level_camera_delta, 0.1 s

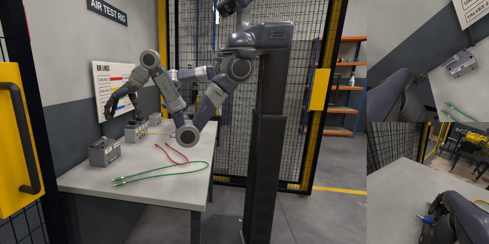R 6 418 1490, 7 93 36, 99 -1 -17, 11, tips 17 28 107, 17 66 108, 6 43 74, -10 40 66, -21 39 60. L -224 168 728, 0 100 0, 100 0 -9, 96, tips 15 12 123, 21 -106 124, 4 -106 125, -13 -107 122, -28 -104 102. Base. Camera 430, 0 26 97, 100 0 0

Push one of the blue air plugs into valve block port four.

R500509502500500500501t500500500i500500500m499500500r499500500l500500500 L500500500500500500500 B500500500
